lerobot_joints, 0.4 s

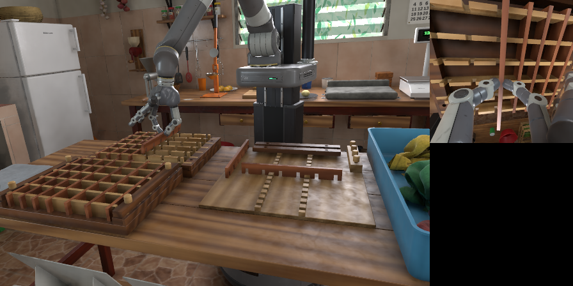R joints -12 41 -36 116 25 32 20, 527 -200 116, 5 -16 -99, 27 -95 17, 3, tips 0 -15 175, 30 122 159, 0 12 177, -30 121 160. Torso joints 830. Base. Camera 1355 626 418, -78 -55 -30, -56 82 -6
{"j1.pos": -11.7, "j2.pos": 40.9, "j3.pos": -36.5, "j4.pos": 116.0, "j5.pos": 25.1, "j6.pos": 32.0, "j7.pos": 20.2, "grip.pos": 2, "thumb_x.pos": 0.0, "thumb_y.pos": -14.9, "thumb_z.pos": 175.0, "index_x.pos": 30.3, "index_y.pos": 122.0, "index_z.pos": 159.1, "middle_x.pos": 0.0, "middle_y.pos": 11.8, "middle_z.pos": 176.8, "ring_x.pos": -30.3, "ring_y.pos": 120.7, "ring_z.pos": 159.8, "t1.pos": 829.9, "forward.pos": 0.0, "left.pos": 0.0, "turn_left.pos": 0.0}

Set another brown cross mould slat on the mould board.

{"j1.pos": -10.6, "j2.pos": 41.5, "j3.pos": -35.5, "j4.pos": 115.4, "j5.pos": 25.4, "j6.pos": 32.3, "j7.pos": 19.5, "grip.pos": 0, "thumb_x.pos": 0.0, "thumb_y.pos": 5.8, "thumb_z.pos": 165.2, "index_x.pos": 30.3, "index_y.pos": 126.1, "index_z.pos": 155.5, "middle_x.pos": 0.0, "middle_y.pos": -20.4, "middle_z.pos": 158.5, "ring_x.pos": -30.3, "ring_y.pos": 123.8, "ring_z.pos": 157.2, "t1.pos": 829.9, "forward.pos": 0.0, "left.pos": 0.0, "turn_left.pos": 0.0}
